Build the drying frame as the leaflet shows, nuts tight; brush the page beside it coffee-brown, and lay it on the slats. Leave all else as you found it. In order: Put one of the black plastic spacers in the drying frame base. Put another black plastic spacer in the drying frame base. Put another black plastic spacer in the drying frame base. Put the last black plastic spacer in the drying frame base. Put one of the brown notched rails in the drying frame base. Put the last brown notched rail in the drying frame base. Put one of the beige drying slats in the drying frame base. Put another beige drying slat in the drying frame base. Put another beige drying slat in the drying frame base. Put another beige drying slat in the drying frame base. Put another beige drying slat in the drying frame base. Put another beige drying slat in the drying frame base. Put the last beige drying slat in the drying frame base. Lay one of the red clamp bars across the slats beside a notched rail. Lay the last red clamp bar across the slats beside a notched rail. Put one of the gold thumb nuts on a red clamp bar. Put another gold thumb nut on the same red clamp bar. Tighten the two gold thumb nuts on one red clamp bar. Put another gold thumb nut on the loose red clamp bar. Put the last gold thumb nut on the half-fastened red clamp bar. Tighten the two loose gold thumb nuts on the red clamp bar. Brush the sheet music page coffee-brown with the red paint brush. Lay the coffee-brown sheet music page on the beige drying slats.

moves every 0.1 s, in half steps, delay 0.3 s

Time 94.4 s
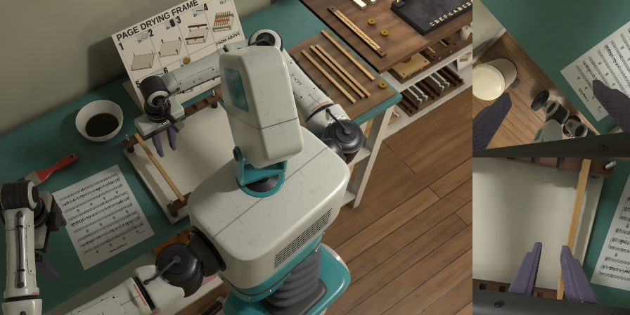C557 R446830473499600500418500443030e514756498 L386810386500600500497500600128e400767316

R584500569
R586500570501500498500
R586500570
R586500570
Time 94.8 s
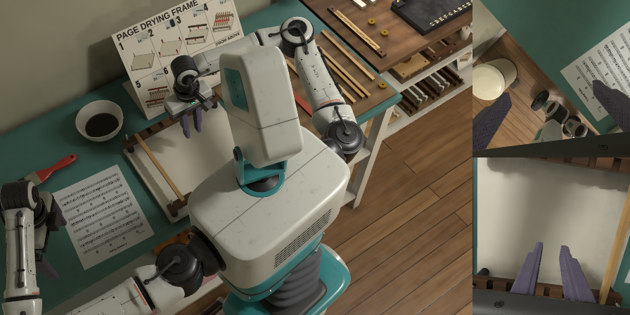C557 R464830489499600500417499444027e535755508 L386810386500600500497500600128e400767316

R584502572e585502501
R583502571
R584500569
R586500570
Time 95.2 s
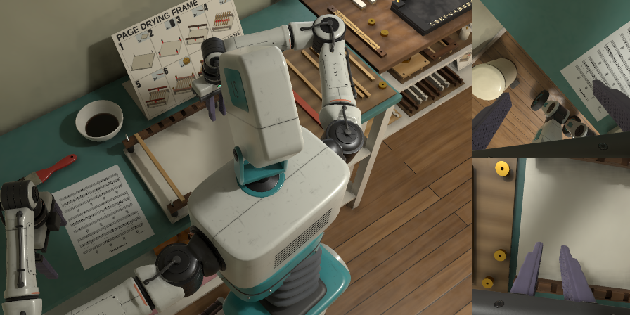C557 R483830504499600500417499444027e555757512 L386810386500600500497500600128e400767316

R584500569
R582502568501502498500
R576504564
R557510549
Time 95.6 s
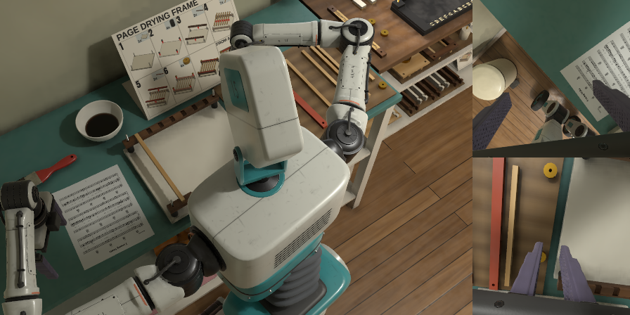C557 R501830520499600500417499444027e574759510 L386810386500600500497500600128e400767316

R535512530
R516508513
hold
hold
